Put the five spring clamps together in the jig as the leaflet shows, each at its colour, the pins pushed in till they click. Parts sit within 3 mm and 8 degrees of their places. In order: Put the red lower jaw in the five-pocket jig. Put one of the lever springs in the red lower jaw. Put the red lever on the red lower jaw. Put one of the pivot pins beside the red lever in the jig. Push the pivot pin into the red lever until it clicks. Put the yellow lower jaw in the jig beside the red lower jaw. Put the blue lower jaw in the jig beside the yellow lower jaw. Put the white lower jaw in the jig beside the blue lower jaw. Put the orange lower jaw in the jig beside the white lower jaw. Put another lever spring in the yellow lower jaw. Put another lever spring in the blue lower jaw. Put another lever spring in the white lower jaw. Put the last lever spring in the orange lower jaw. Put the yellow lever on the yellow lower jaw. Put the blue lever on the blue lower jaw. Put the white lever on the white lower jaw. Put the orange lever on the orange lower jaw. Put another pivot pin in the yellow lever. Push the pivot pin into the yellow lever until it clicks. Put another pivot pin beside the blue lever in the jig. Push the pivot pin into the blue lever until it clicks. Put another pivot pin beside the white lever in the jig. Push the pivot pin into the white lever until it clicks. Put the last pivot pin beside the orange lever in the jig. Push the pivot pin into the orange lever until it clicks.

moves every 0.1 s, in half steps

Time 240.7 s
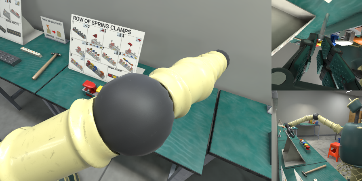C551 R526624363420559510489502401013e498549276

R435484421496448447500
R435492425500446447500
R433496427504448448500
R433500427510448449500e437402425
R435504425516448452500e439416410
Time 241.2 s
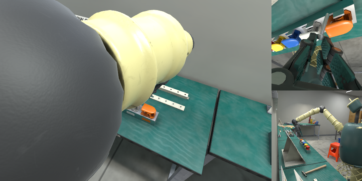C551 R508623343459590484537501407013e482519260

R438510428519450454500e438428403
R440514434523452457500e441442396
R443518434527452460500
R447526437532452465500
R448536443535452469500
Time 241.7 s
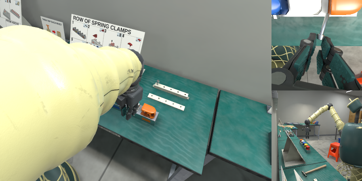C551 R493630324501600501575500434013e467505230

R459550463535456473500e482508408
R472560484530464478500e501516443
R490554502520478487500
R502538514509490495500
R506520515502496498500
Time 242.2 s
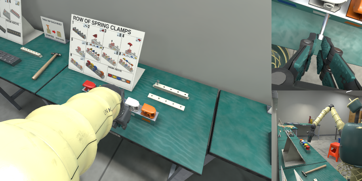C551 R488643323512597522589500454013e467508220

R505508509
R502502502
hold
hold
hold
hold
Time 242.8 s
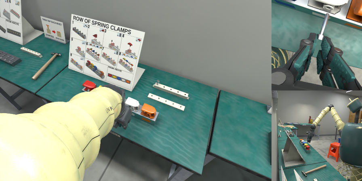C551 R489643323512597523589500454013e467508221

R500498502
hold
hold
hold
R500500502500498500500
R501500504502496500500
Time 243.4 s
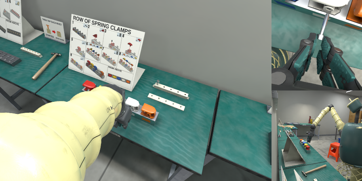C551 R489643324512597523589500455013e468508221

R503500507
R505500509
R504500511
R504500511
R504500511
